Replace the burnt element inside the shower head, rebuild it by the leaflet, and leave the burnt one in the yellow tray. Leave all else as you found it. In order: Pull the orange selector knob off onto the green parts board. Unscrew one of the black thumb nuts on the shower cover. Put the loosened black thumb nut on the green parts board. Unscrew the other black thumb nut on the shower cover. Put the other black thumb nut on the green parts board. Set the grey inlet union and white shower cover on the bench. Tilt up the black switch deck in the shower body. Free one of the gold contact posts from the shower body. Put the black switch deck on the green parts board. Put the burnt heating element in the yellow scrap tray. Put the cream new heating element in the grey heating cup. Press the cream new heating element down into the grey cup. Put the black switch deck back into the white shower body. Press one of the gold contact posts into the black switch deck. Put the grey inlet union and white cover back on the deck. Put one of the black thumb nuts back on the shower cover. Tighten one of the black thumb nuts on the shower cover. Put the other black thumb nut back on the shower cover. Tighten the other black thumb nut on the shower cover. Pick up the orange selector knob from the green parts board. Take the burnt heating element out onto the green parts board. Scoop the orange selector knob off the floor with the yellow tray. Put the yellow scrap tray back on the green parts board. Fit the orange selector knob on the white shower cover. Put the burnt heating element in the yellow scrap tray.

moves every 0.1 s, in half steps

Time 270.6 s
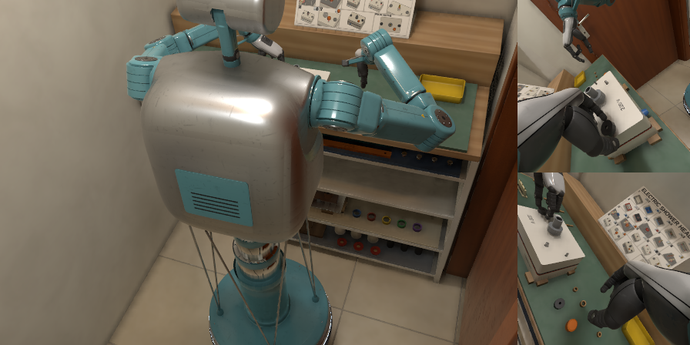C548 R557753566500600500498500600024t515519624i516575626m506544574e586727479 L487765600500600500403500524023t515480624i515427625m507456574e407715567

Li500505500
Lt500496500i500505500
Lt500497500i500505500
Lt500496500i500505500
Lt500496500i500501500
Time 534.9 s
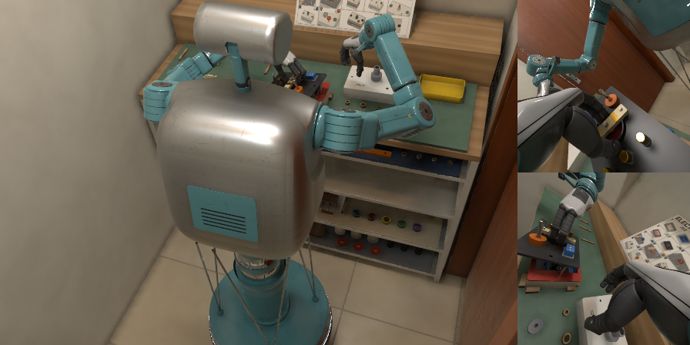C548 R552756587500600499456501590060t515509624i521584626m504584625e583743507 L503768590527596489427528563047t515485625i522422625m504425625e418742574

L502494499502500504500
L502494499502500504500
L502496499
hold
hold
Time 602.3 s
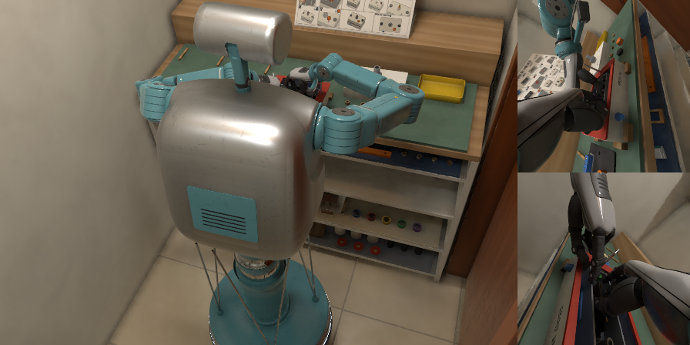C548 R506784592488598515432481571018t519541624i521597625m506550621e579738516 L483781585497594535407510465000t533422594i528392622m505460564e390748566

L498516505i501499500
L498518505i502498500
hold
Li502498499
L500516504i502500499
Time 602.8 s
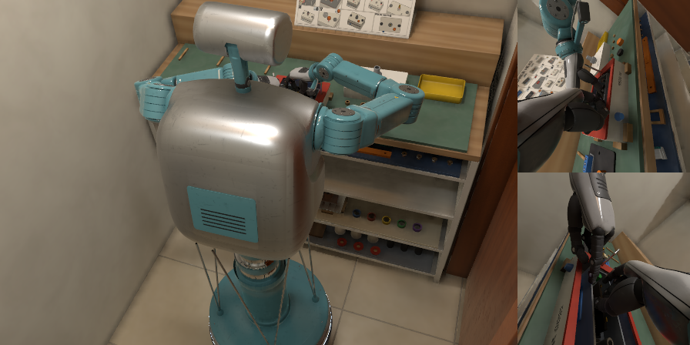C548 R506784592488598515432481571018t519541624i521597625m506550621e579738516 L483781585498594535407511466000t533422594i528391622m505460564e389748565

Li502500499
L500516504i502498499
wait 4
R500498500 L500518504
R500496500 Li502498500
hold
R499494498
R499492498 Li503497499
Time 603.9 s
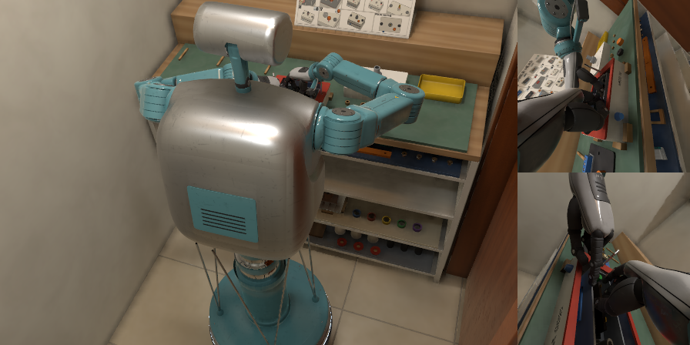C548 R506783592488598515432481571018t519540624i521597625m506550621e579738516 L483781585498594535407511466000t533422594i529389621m505460564e389748565

R500494500 Li502497499
R501496502
R502496504 L500516504
R502496504 L500516504i502500499
R504498503 L500518504i502501500
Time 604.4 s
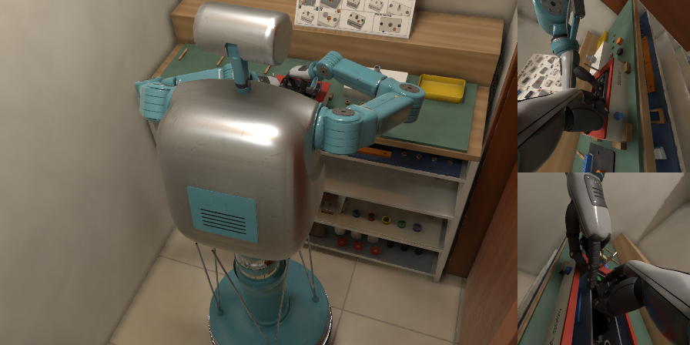C548 R506782592488598515432481571020t518539625i521597625m506550621e579737516 L483781585497594535407510465000t533422594i529386620m505460564e389749565

Li502501499
R503498501
Li501503500
hold
L500518504
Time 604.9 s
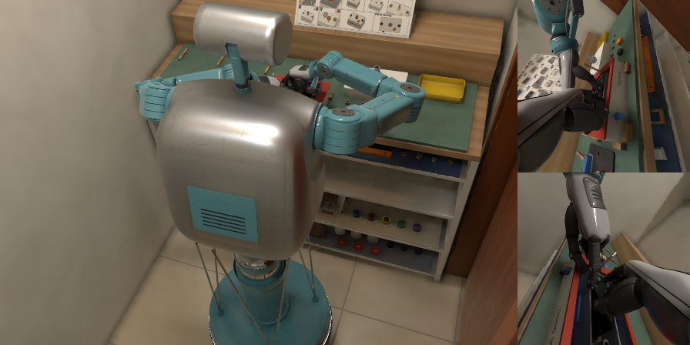C548 R506781592488598515432481571020t518538625i521597625m506550621e579737516 L483782585498594535407511466000t533422594i529386619m505460564e389749565

Li501504501
Li501503501
Li501504502
Li501505503
L498520505i501506503
hold
R502502504 Li501506503
R503504505
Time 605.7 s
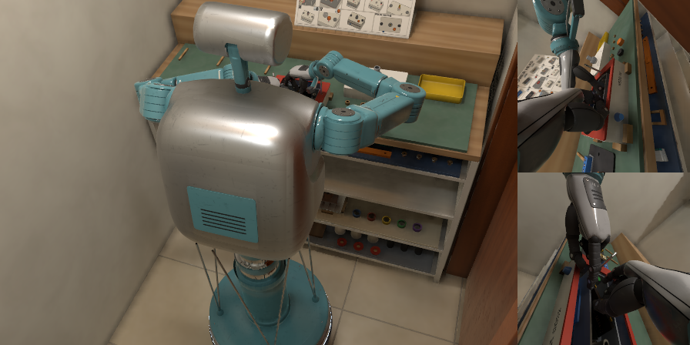C548 R506781592488598515432481571020t518538625i521597625m506550621e579737516 L483781585499594535407512466000t533422594i529388620m505460564e389749565

Li500507503
Li500508503
hold
Li500509503
hold
R502500504500502500500
R500498504500506500500 Li500509504
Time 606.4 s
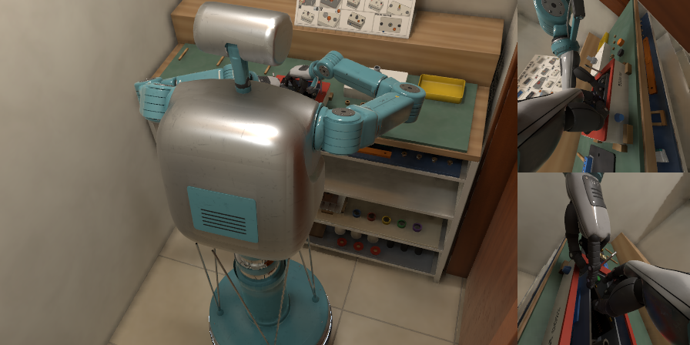C548 R506782592488598515433481571020t518538625i521597625m506550621e579737516 L483781585499593535407512466000t533422594i529389621m505460564e389749565

R500498504498510501500
R500496504498512501500 Li500510503
R499496503500512500500
R499496503500512500500
R499496503500512500500
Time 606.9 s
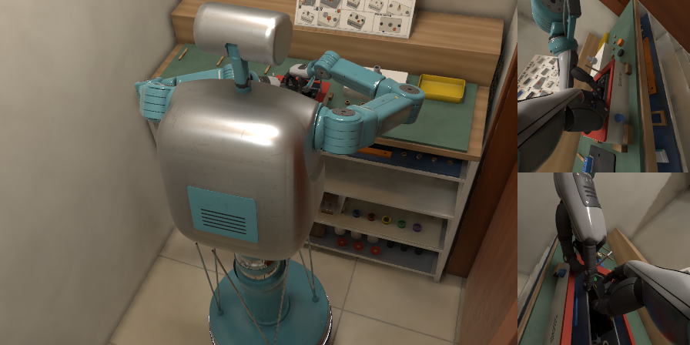C548 R506780593489598516440481578021t517538625i521597625m506550621e579738516 L483781585499593536407512466000t533422594i529389621m505460564e389749565

R500494504500514500500
R502494504500514500500
R499492503500514500500
R499492503500512500500 Li500510503
R499492503500512500500
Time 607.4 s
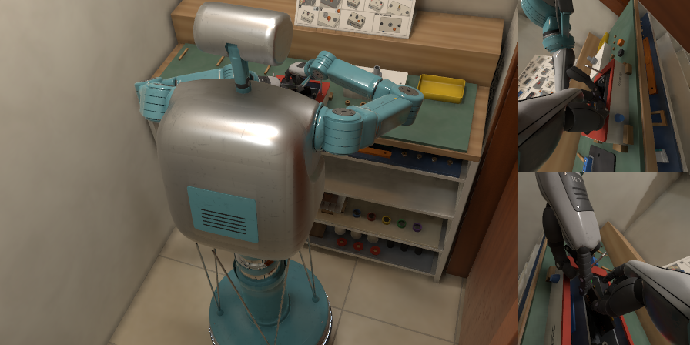C548 R506778593491598517450481584021t517537625i521597625m506550621e578739516 L483781585499593536407512466000t533422594i529389621m505460564e389749565

R502492504500510500500
R502492504500508500500 Li500511504
R502490504
R500490504
R500490504
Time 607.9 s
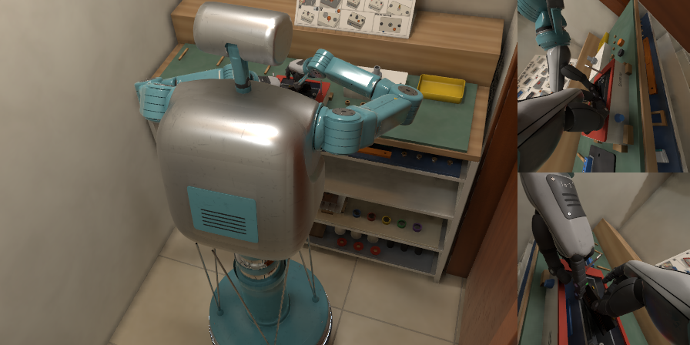C548 R506775593492598518455480587022t516537625i521597625m506550621e577739517 L483781585499593536407512466000t533422594i529390621m505460564e389749565

R502492504 L494522505
R503492501
R501492502
R501490502
R499490503 Li501511503
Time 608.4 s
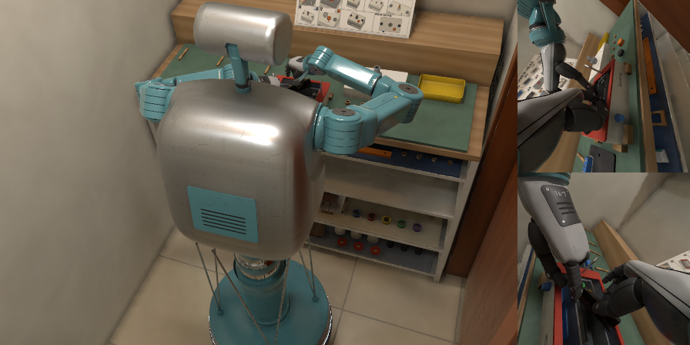C548 R506773593492598518455480587023t513535625i521597625m506550621e577738517 L483781585499593535407512466000t533422594i529389621m505460564e389749565

R501492502
R502494504
hold
Rt502506499
Rt504504500
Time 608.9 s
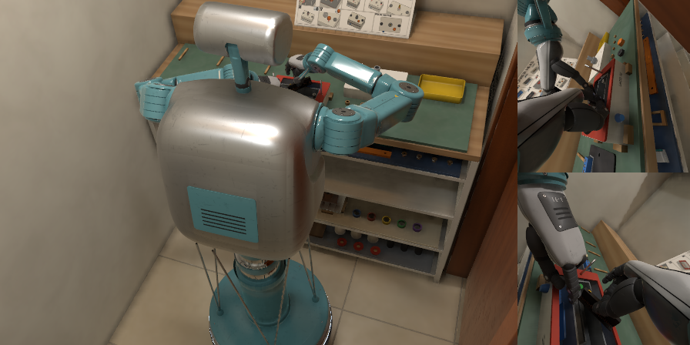C548 R506771593492598518455480587023t514535626i521597625m506550621e578737518 L483781585499593536407512466000t533422594i529390621m505460564e389749565

Rt506503500 Li500512503
Rt503502500
Rt499501500
Rt493500500m500497498
Rt495520492m499496497
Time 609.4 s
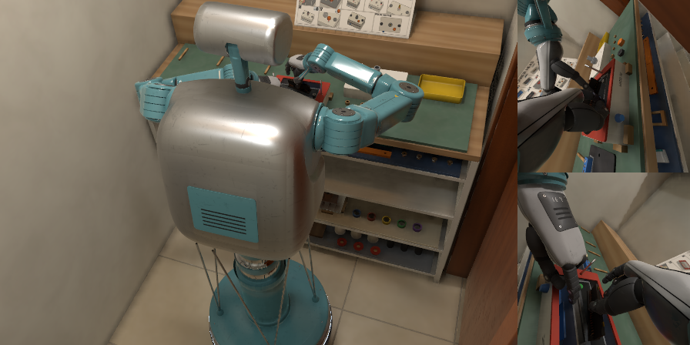C548 R506771593492598518455480587023t519533627i521597625m506544617e578737518 L483781585499593536407512466000t533422594i529390621m505460564e389749565

Rt494524490m499495496 Li499512504
Rt492525490m498493495
Rt489518492
Rt488514494m498494496
Rt488513495m499495497
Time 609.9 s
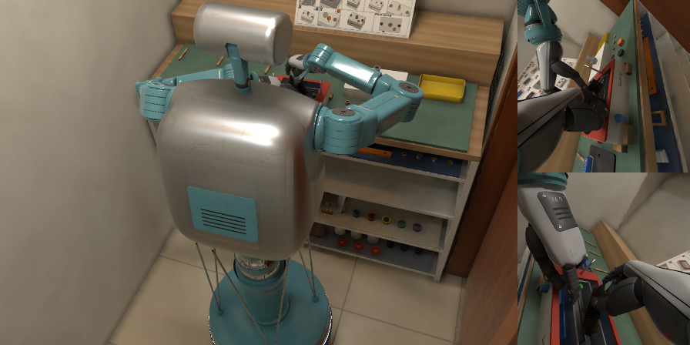C548 R506771593492598518455480587016t521540624i521597625m506544616e578737518 L483781585499593535407512466000t533422594i529390621m505460564e389749565

hold
hold
Li500513504
hold
hold
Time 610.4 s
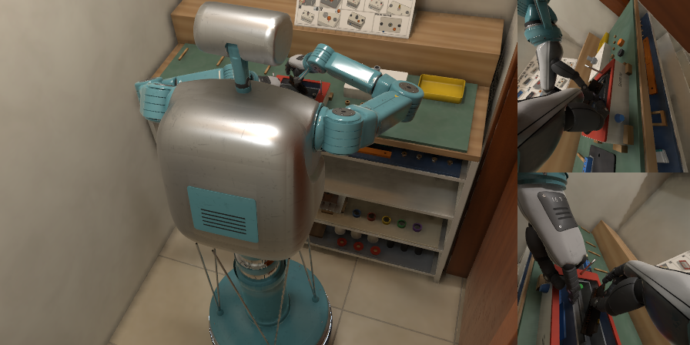C548 R506771593492598518455480587016t521540625i521597625m506545616e578737518 L484781585499593536407512466000t533422594i529390621m505460564e389749565

R501484506 L496512500
R502464510 L496500495
R509448515e505462511 L489488496
R519442517 L481476498i499509502
R535440523 L473468499i500493498
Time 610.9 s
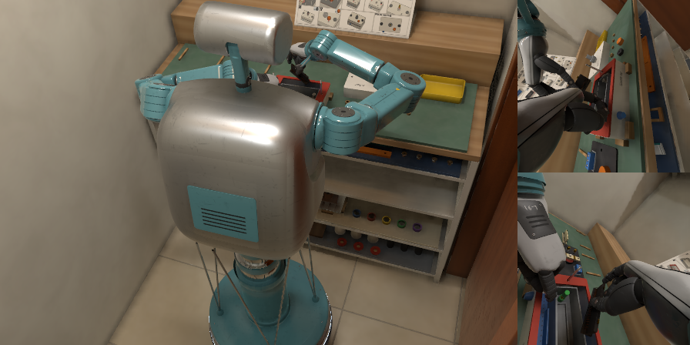C548 R509760597492598518455481587016t521540625i521597625m506544616e578730520 L481778584495594534407508465000t533422594i528403625m505460564e390747566

R549450525 L463470502i500490497
R562470515499504498500 L460476508498500501500i500489497
R569488501497508499500 L459482511496500500500i500494498
R575498489496510497500 L458488518495500498500
R575502485496510497500 L456492523492500497500
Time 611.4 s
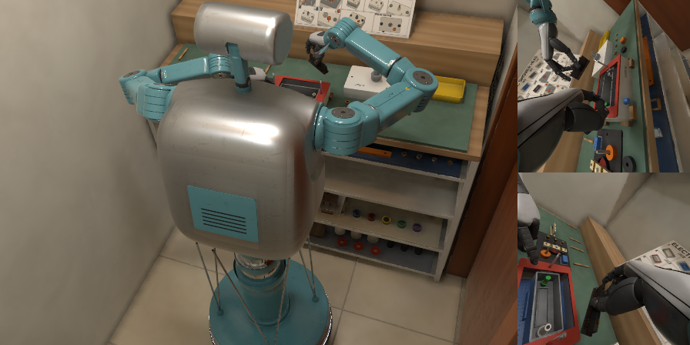C548 R526754598494598516459483590015t521540625i521597625m506544616e584726515 L470772587495595532407507465000t533422594i529391622m505460564e379741564

R576506484496512497500 L453496527491500495500
R577508486496512497500 L453496527491500495500
R577508486496512495500 L453496527491500495500
R575506487496510495500e527488463 L454496528491500495500
R575502487496510495500 L453496527491502495500
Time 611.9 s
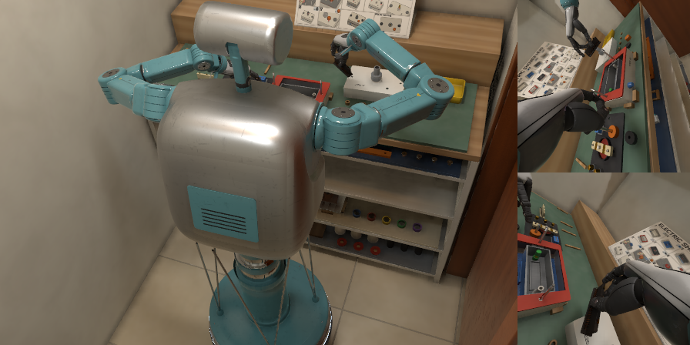C548 R546756594498599514468486594015t521540624i521597625m506544616e592724505 L458771593499597524407508464000t532422594i529391622m505460564e366734558

R575500487496512497500 L453496527492502497500
R577500486496512497500 L456500528492500497500
R579502485496510497500 L460504532492500497500
R580504487496508497500 L464506537494500496500
R578506488497506499500 L468508539496502495500
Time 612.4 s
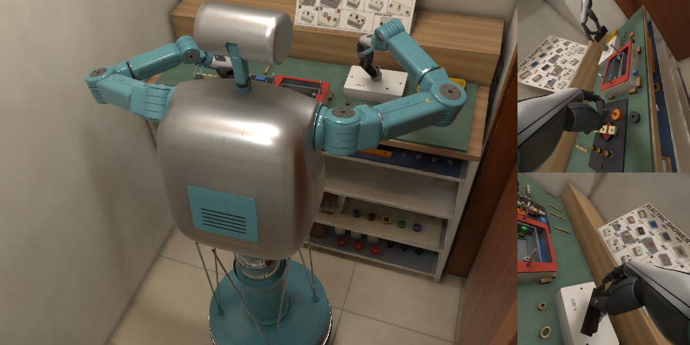C548 R567756591502599511476490597015t521540624i521597625m506544616e597723496 L448772601503598518407509465000t532422594i529391622m505460564e359728553

R578510492499504498500 L468510539496502495500
R575514496 L469510541495502498500
R573518501 L469510541495502498500
R574518503 L469510541496502495500
R576518502e504498494 L466512540496500495500
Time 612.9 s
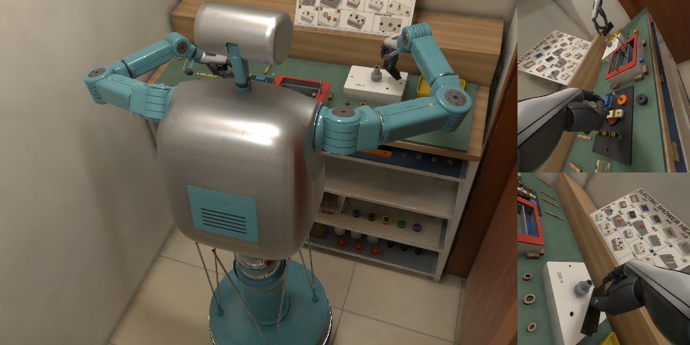C548 R586760590502599511477490597015t521541624i521597625m506544616e599723491 L439774612507599513407511466000t532422594i529391622m505460564e359728553

R579518503 L464514537496500497500
R579520503 L468512535496502497500e504498505
R576520502 L471510536496502497500
R575520500 L470510539495502498500
R580522500 L470512539495502498500
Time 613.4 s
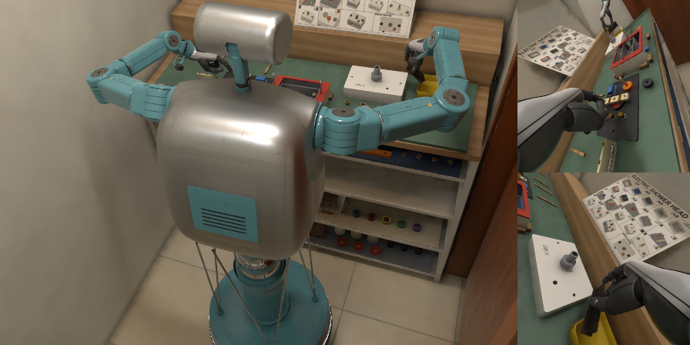C548 R606765590502599511477490597015t521541624i521597625m506544616e599724492 L431777621509599509406512467000t532422594i529391622m505460564e360728554

R580520502 L470510540496502497500
R579518503 L469510541496500497500
R567528506 L470510540496500497500
R553542510 L470510539496500497500
R540544510 L473510532496502497500
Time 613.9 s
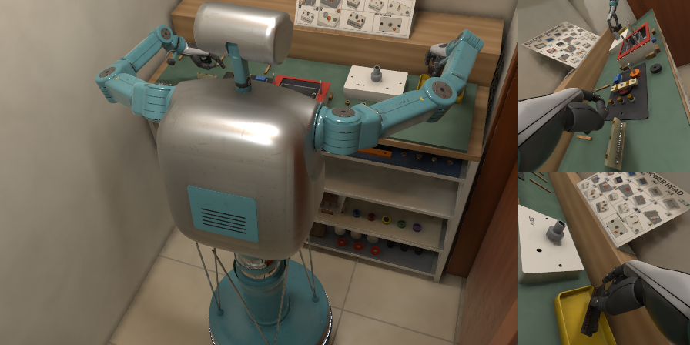C548 R624773592502599511477490597015t521541624i521597625m506544616e593725503 L423780631513599505406514467000t532422594i529391622m505460564e365732558

R530534508 L480510523
R517520503 L490506511
hold
hold
hold
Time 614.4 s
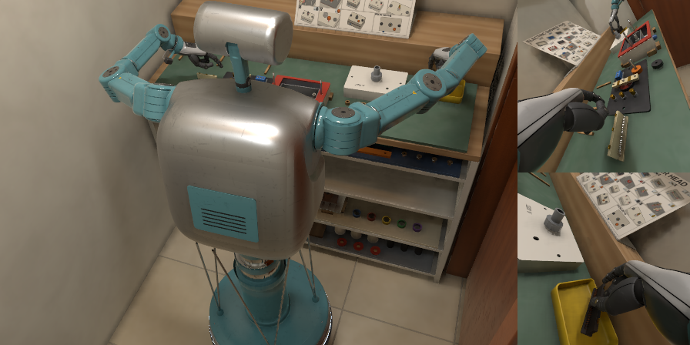C548 R626777593502599511477490597014t521541624i521597625m505544616e588724511 L422781633513599505406514468000t532422594i529391622m505460564e368733560

hold
hold
hold
hold
R499498498
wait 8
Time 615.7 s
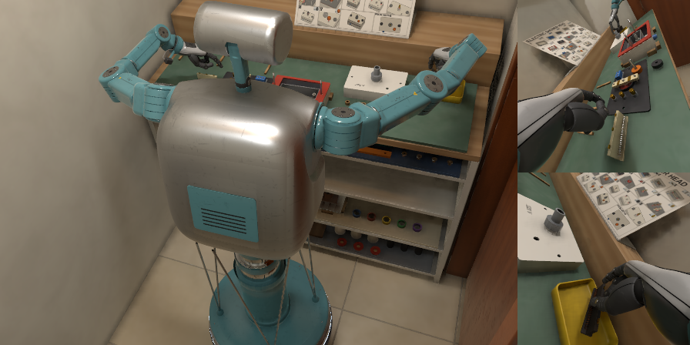C548 R626777592502599511477490597014t521541624i521597625m505544616e589725510 L422781633513599505406514468000t532422594i529391622m505460564e368733560

R503506501
R503512501500498500500
R501514502
R499514498500498500500e473486537
hold
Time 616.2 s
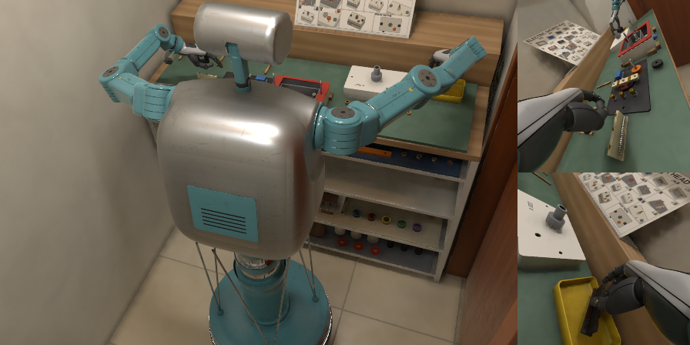C548 R627779592502599511476490597014t521541624i521597625m505544616e584723516 L422781633513599505406514468000t532422594i529391622m505460564e368733560

R498502501
hold
hold
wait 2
R499502498e508508489
R499506498
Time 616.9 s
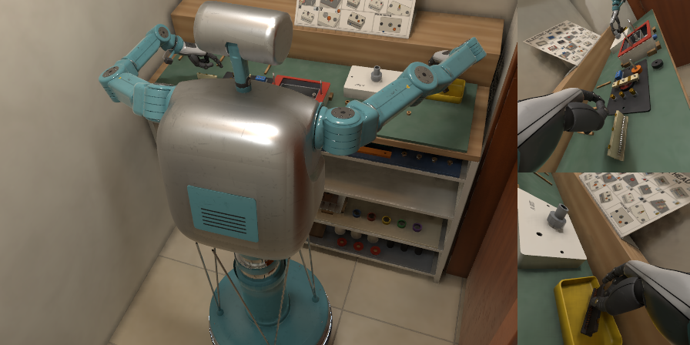C548 R626780592502599511476490597014t521541624i521597625m505544616e584723516 L422781633513599505406514468000t532422594i529391622m505460564e368732560

R499508498e508512489
R499508498
Re496500506
R502502499e491494513
hold
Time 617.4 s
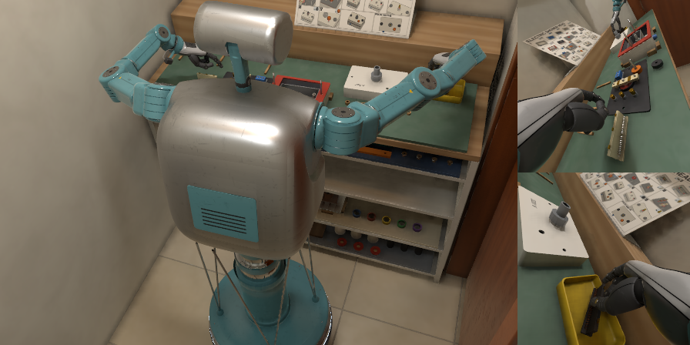C548 R627781592502599511476490597014t521541624i521597625m505544616e585724515 L422781633513599505406514468000t532422594i529391622m505460564e368733560

hold
hold
hold
hold
hold
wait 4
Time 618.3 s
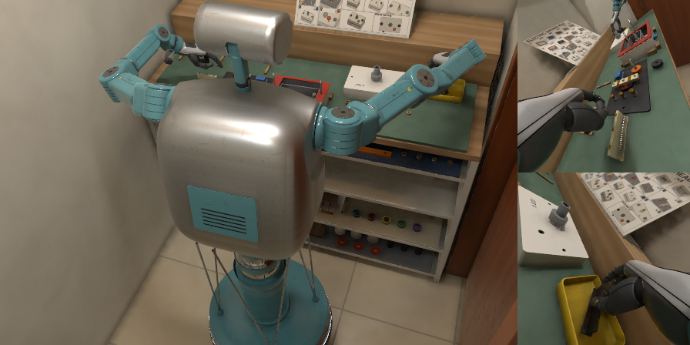C548 R626781592502599511476490597014t521541624i521597625m505544616e584723516 L422781633513599505406514468000t532422594i529391622m505460564e368733560

R501504502503500501500e509512487
R501506502506502504500
R502512499509504505500
R501510502511504504500
R502512499511504504500
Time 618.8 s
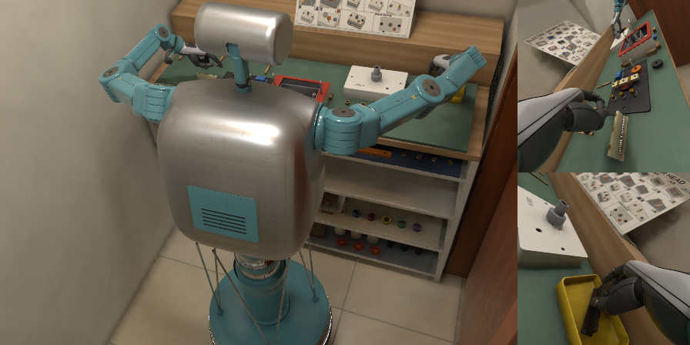C548 R627783593500599517478483596014t521541624i521597625m505544615e588728511 L422781633513599505406514468000t532422594i529391622m505460564e367733560

R501510502509504505500
R501510502509504505500
R499510503
R500512500503502501500
R500514500e488496517
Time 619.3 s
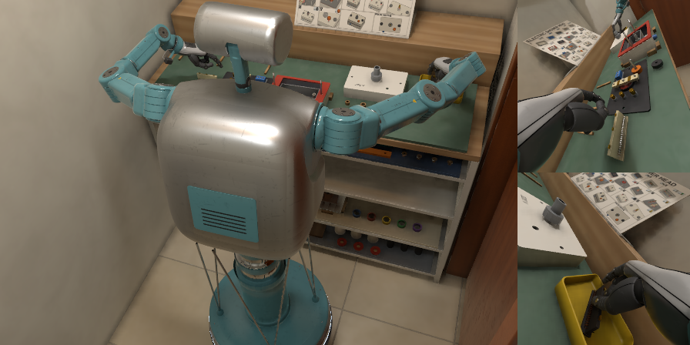C548 R627785593498597522482478596012t521543624i521597625m505544615e588731509 L422781633513599505406514468000t532422594i529391622m505460564e367733560

R500500500500500500500e500500500
hold
hold
hold
hold
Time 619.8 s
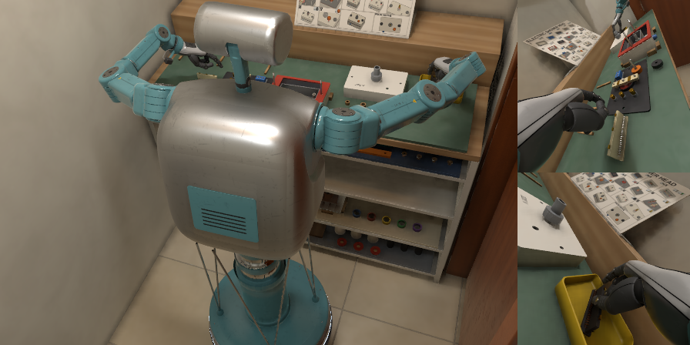C548 R626785593498598522481478596011t521544623i521597625m505543615e588731509 L422781633513599505406514468000t532422594i529391622m505460564e367733560

hold
hold
hold
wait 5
R500502500
R502504499
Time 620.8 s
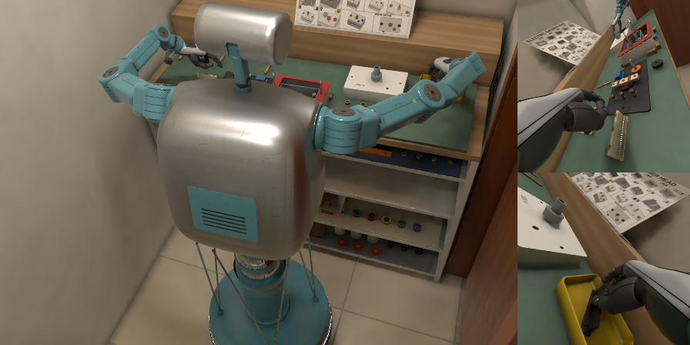C548 R627785593498598522481478596011t521544623i521597625m505544615e588731509 L422781633513599505406514468000t532422594i529391622m505460564e367733560

R502506499
R500508500
R500500500
hold
hold
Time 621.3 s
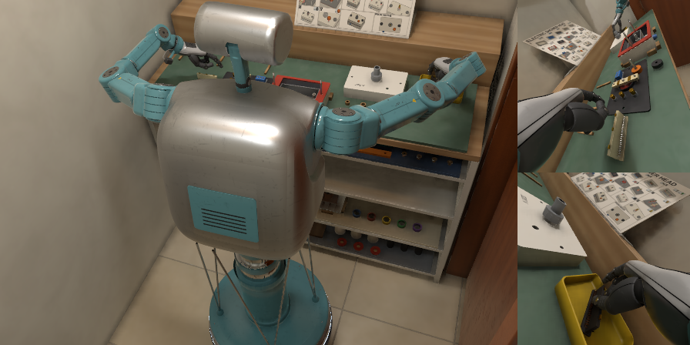C548 R627785593498598522481478596011t521544623i521597625m505543615e588731509 L422781633513599505406514468000t532422594i529391622m505460564e368733560

hold
hold
hold
Rt497501500m501503504
Rt510480503m503514508
Rt510474503m503514508
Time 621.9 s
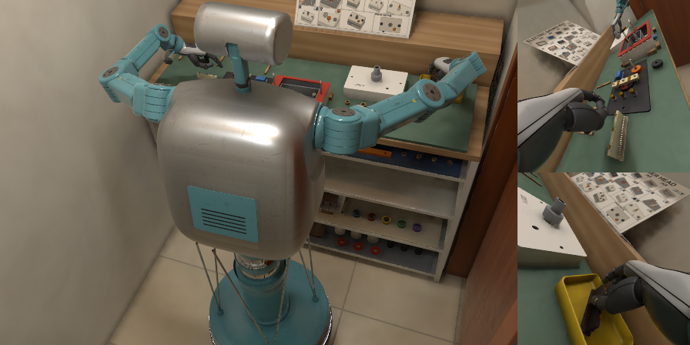C548 R627785593498598522481478596020t526538625i521597625m507549620e588731509 L422781633513599505406514468000t532422594i529391622m505460564e367733560

R499502498t511473503m502515508
Rt510474500m502514505
Rt504483500m501506502
Rt496493501m500501500
Rt487507501m500497499
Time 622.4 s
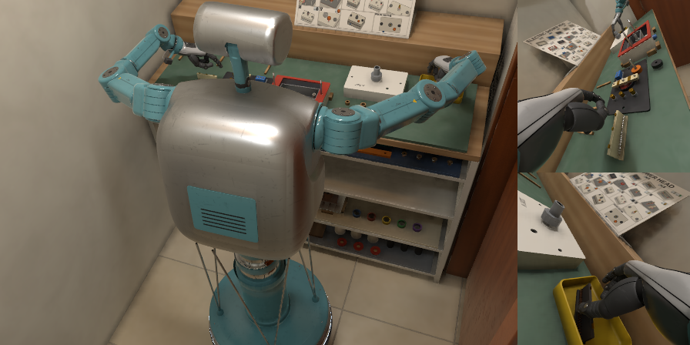C548 R626784593497597522482478596044t535520626i522598625m508562626e588731509 L421781633513599505406514468000t532422594i529391622m505460564e367733560

Rt489521498
Rt491521497
Rt495516497
R501504502t498507499m500499500
hold
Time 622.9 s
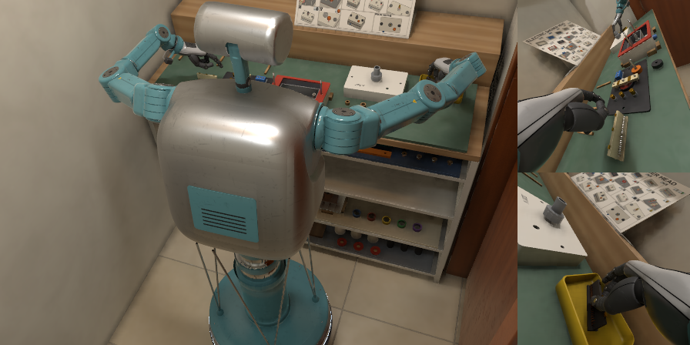C548 R627786593498598522481478596021t524542624i522598625m508560625e588731509 L422781633513599505406514468000t532422594i529391622m505460564e368733560

hold
Rm499500500
Rm499501500 Lt495510511i493513503m500500507
Rm499501500 Lt494518518m501500507
Rm499501500 Lt493518518i495513503m501499507
Rm498501500 Lt494519514i498514502m500499508
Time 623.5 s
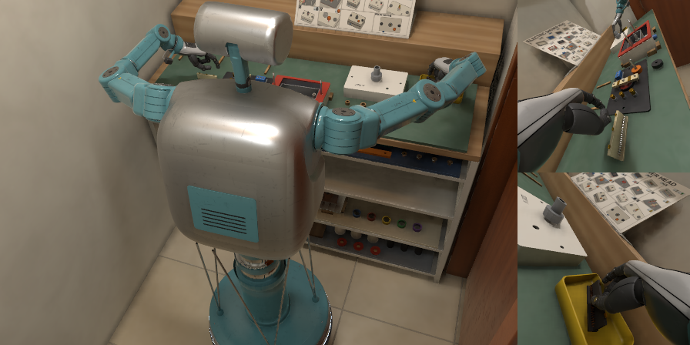C548 R627786593498598522481478596021t523542624i521597625m507560625e588731509 L422781633513599505406514468000t527436610i522403624m506460571e367733560

Rm498501500 Lt495517510i499514501m500498508
Rm498501500 Lt497514507i499514501m500498508
Li500512500m500497508
Rm499500500 Lm500497508
Lt500502501m499498506
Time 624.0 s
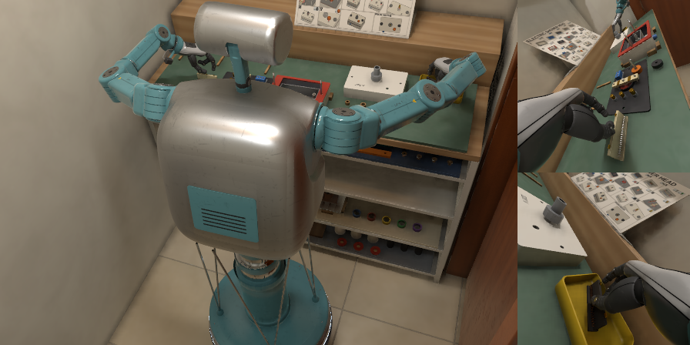C548 R627786593498598522481478596022t523542624i521597625m505561625e588731509 L422781633513599505406514468000t523454620i521422626m506457584e367733560

Lt499503502m500499505
Lt499505503m500500504
Lt499506504m500500504
Lt499505503m500501504
Lm500501504
Lm500501504
Lm500500504
Lm500500504
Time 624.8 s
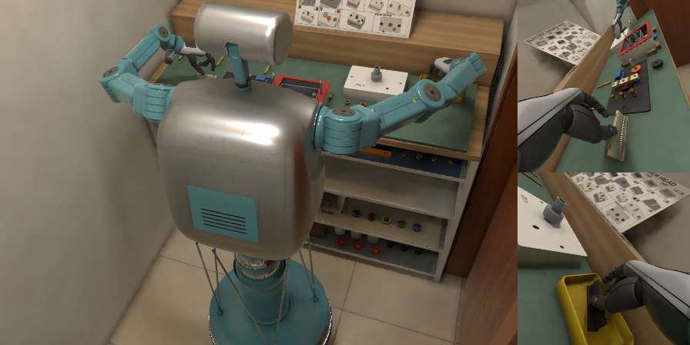C548 R627786593498598522481478596021t523542624i521597625m504561625e588731509 L422781633513599505406514468006t521462625i521424626m506457595e367733560

Lm500500504
R500498500 Lm500500504
R497484499 Lm500499504
R495466498 Lm500499504
R488450493 Lm499499504
R477438489 Lm499499504
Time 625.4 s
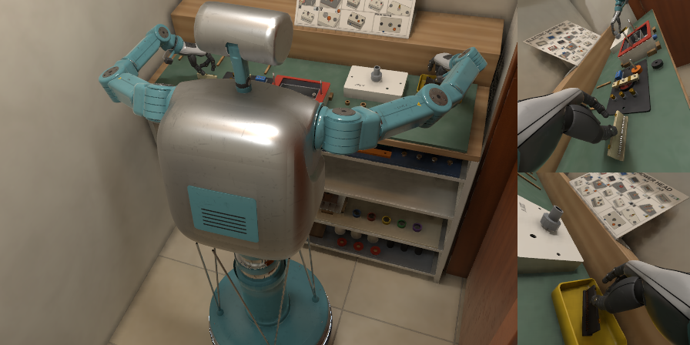C548 R625779593498598522481478596021t523542624i521597625m504561625e592731503 L422781633513599505406514468007t521462625i521424626m505456602e367733560

R467438482 Lm500499504
R459440479498498501500 Lm500499504
R445456486496494502500 Lm500499504
R432470497494492501500 Lm500499504
R428478501493490499500 Lm500499504
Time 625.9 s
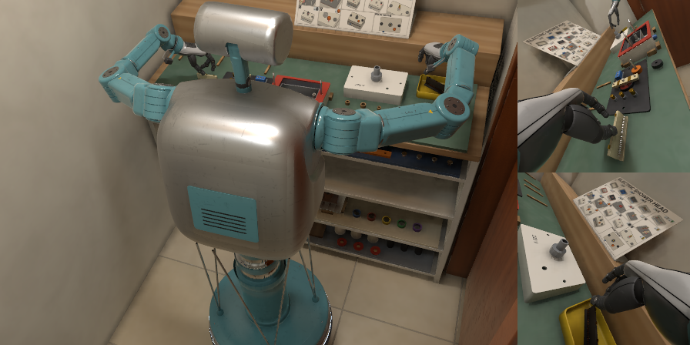C548 R613767589498598519479481596021t523542624i521597625m504561625e599728490 L422781633513599505406514468008t521462625i522424626m505455609e367733560

R428474501493490499500e506484495 Lm500499504
R429472500494488501500 Lm500498504
R428472503492488502500 Lm500498504
R426474506491490500500 Lm500498504
R423476505491490500500 Lm500498504
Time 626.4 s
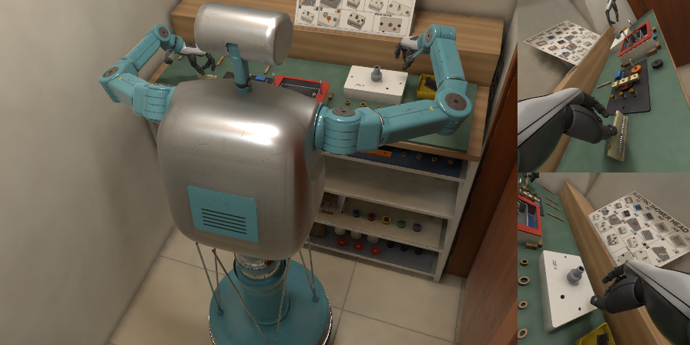C548 R594760589497599512470487594021t523542624i521597625m504561625e599725491 L422781633513599505406514468009t521462625i522424626m505452615e367733560

R424476503493490499500 Lm499498504
R423478501493490499500 Lm499498504
R421484502493490499500e494488520 Lm500497504
R421494502493488499500 Lm500497504
R421500502495488498500 Lm500497503
